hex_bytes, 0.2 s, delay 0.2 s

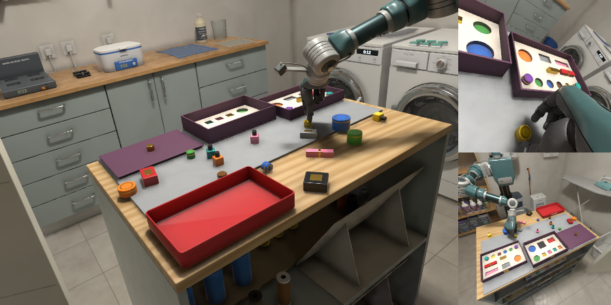R 198 399 996, 1 100 1, 2 -1 100, 19, tips 15 23 125, 15 70 126, 6 44 74, -10 41 66, -22 39 59. Base. Camera 449, -5 45 89, 99 10 0

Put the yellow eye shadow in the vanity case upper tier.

80A7FC853800800800CAD800800800800800800800800800800800800800800800800800800
